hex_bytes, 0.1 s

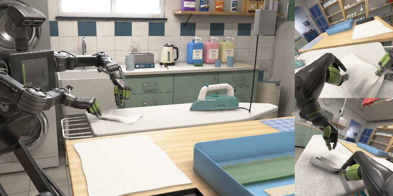R -245 441 1440, 54 80 24, 83 -48 -28, 0, tips 17 39 126, 16 54 126, 7 45 63, -10 43 56, -22 42 51. L -142 401 1501, -10 94 -32, -75 14 65, 1, tips 15 -35 124, 16 -58 125, 6 -44 74, -10 -40 66, -21 -39 60. Camera 462, 0 24 97, 100 -1 0

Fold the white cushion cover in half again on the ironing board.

800800800800800800FFF8008008008008008008008008008008008008008008008078387EE7E97F27FCEF57FB8478007F77BE7FF800800800800800800800800800
